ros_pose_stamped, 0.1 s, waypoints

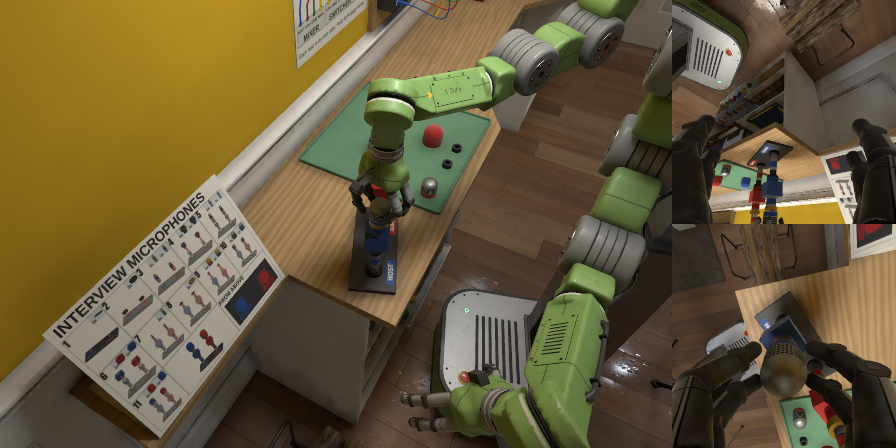R 473 170 229, 0 0 -100, 88 -47 0, 42, tips 18 -29 147, 18 29 147, -18 29 146, -18 -29 146. L 305 503 179, 26 -43 -87, 85 52 0, 126, tips 18 74 147, 18 -74 147, -18 -74 147, -18 74 147. Base. Camera 435 830 946, 12 -64 -76, -98 -20 0
right_pose: {position: {x: 0.4734, y: 0.1701, z: 0.2293}, orientation: {x: 0.858, y: 0.514, z: -0.002, w: 0.001}}
right_gripper: {position: 0.0415}
right_thumb: {thumb_x: 0.0182, thumb_y: -0.0286, thumb_z: 0.1470}
right_index: {index_x: 0.0184, index_y: 0.0289, index_z: 0.1467}
right_middle: {middle_x: -0.0184, middle_y: 0.0290, middle_z: 0.1462}
right_ring: {ring_x: -0.0184, ring_y: -0.0293, ring_z: 0.1463}
left_pose: {position: {x: 0.3047, y: 0.5026, z: 0.1793}, orientation: {x: 0.471, y: 0.843, z: -0.126, w: 0.227}}
left_gripper: {position: 0.1261}
left_thumb: {thumb_x: 0.0184, thumb_y: 0.0740, thumb_z: 0.1466}
left_index: {index_x: 0.0184, index_y: -0.0741, index_z: 0.1465}
left_middle: {middle_x: -0.0184, middle_y: -0.0741, middle_z: 0.1465}
left_ring: {ring_x: -0.0184, ring_y: 0.0741, ring_z: 0.1465}
base: {forward: 0.0000, left: 0.0000, turn_left: 0.000}

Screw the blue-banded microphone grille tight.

right_pose: {position: {x: 0.4729, y: 0.1694, z: 0.2290}, orientation: {x: 0.744, y: 0.668, z: -0.003, w: 0.001}}
right_gripper: {position: 0.0413}
right_thumb: {thumb_x: 0.0182, thumb_y: -0.0294, thumb_z: 0.1468}
right_index: {index_x: 0.0184, index_y: 0.0295, index_z: 0.1469}
right_middle: {middle_x: -0.0184, middle_y: 0.0291, middle_z: 0.1463}
right_ring: {ring_x: -0.0184, ring_y: -0.0299, ring_z: 0.1465}
left_pose: {position: {x: 0.3044, y: 0.5019, z: 0.1798}, orientation: {x: 0.477, y: 0.840, z: -0.125, w: 0.228}}
base: {forward: 0.0005, left: 0.0004, turn_left: 0.000}
